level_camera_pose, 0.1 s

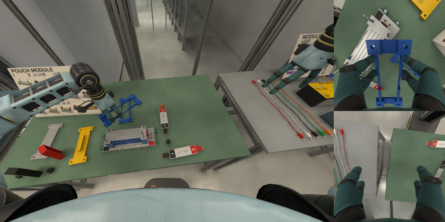R 440 282 322, 0 100 0, -97 0 -25, 112, tips 19 -66 131, 19 66 131, -19 66 131, -19 -66 131. L -266 449 304, 0 100 1, -71 -1 70, 54, tips 19 34 131, 19 -36 131, -19 -35 131, -19 35 131. Base. Head 0 54. Camera 622, 0 81 58, 100 0 0
R610570331500600500403500475112t500500500i500500500m500500500r500500500 L433612326500600501429499570054t500500500i500500500m500500500r500500500 B500500500 E500500

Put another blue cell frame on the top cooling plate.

R610570330500600500403500475112 L434612317500600500456500590039t500486498i500521495m500521496r500480496
